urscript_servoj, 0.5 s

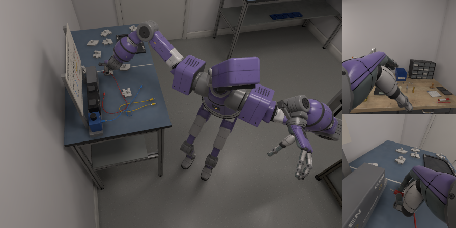R joints 44 127 -78 97 -109 38 -28, 137 -759 58, 25 -27 -93, -74 -68 0, 0, tips 18 35 106, 19 56 108, 6 44 63, -10 43 56. L joints 50 99 39 133 70 -89 101, 416 342 454, 77 -17 -62, -50 -76 -41, 96, tips 15 12 123, 21 -106 124, 4 -106 125, -13 -107 122. Torso joints 370. Base. Camera 899 146 1172, -52 -27 -81, -51 86 4
servoj([0.7653, 2.2186, -1.3636, 1.6950, -1.8957, 0.6616, -0.4881]) # right
rq_move(255) # right
set_thumb([0.018, 0.035, 0.106]) # right
set_index([0.019, 0.056, 0.108]) # right
set_middle([0.006, 0.044, 0.063]) # right
set_ring([-0.010, 0.043, 0.056]) # right
servoj([0.8647, 1.7200, 0.6867, 2.3168, 1.2156, -1.5530, 1.7616]) # left
rq_move(0) # left
set_thumb([0.015, 0.012, 0.123]) # left
set_index([0.021, -0.106, 0.124]) # left
set_middle([0.004, -0.106, 0.125]) # left
set_ring([-0.013, -0.107, 0.122]) # left
set_torso([0.370])
set_base([0.000, 0.000, 0.0000])

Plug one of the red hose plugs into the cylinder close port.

servoj([0.7605, 2.2023, -1.3591, 1.6670, -1.8952, 0.6518, -0.5052]) # right
set_thumb([0.018, 0.041, 0.104]) # right
set_index([0.020, 0.049, 0.105]) # right
set_middle([0.006, 0.045, 0.062]) # right
servoj([0.8645, 1.7210, 0.6866, 2.3172, 1.2153, -1.5536, 1.7624]) # left
set_base([0.000, 0.000, 0.0001])
